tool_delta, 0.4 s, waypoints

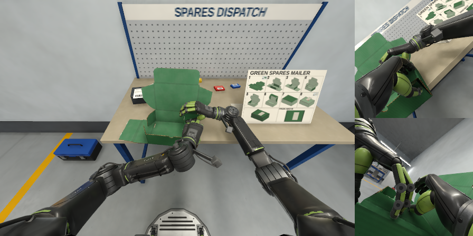R 36 411 412, -85 53 3, -53 -85 2, 42, tips 15 18 125, 21 75 125, 4 74 125, -12 75 122, -27 77 109. L 92 453 332, 17 88 44, -31 48 -82, 58, tips 15 -13 125, 21 -84 126, 4 -90 125, -12 -83 122, -27 -84 109. Base. Head 0 45. Camera 532, 0 71 70, 100 0 0

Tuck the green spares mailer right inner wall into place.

R498503462500501507554t502464496i500529500m500530500r500530500l499526494 L500501501500500500484t500494500i499506500m500505500r500503500l500503500 B500500500 E500500
